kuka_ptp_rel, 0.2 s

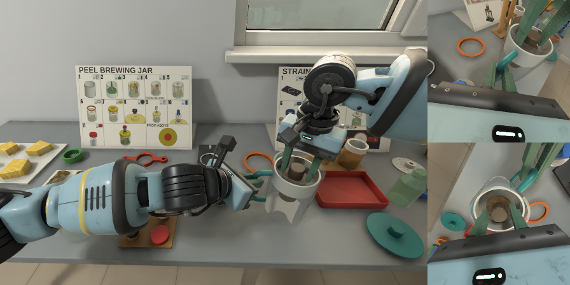R joints 133 38 -92 97 -81 93 -85, 538 -190 149, 0 0 -100, 60 80 0, 45. L joints 103 22 -81 109 -144 46 44, 542 -99 111, 50 -71 -49, -82 -58 0, 14. Torso joints 329. Base. Camera 226 0 468, 79 0 -61, 0 -100 0

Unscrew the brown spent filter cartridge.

R: PTP_REL {A1 0.06, A2 -0.07, A3 -0.26, A4 -0.12, A5 0.09, A6 -0.17, A7 22.86}
L: PTP_REL {A1 -0.07, A2 0.00, A3 -0.02, A4 0.00, A5 -0.07, A6 -0.02, A7 0.02}
L: GRIP(0.0)
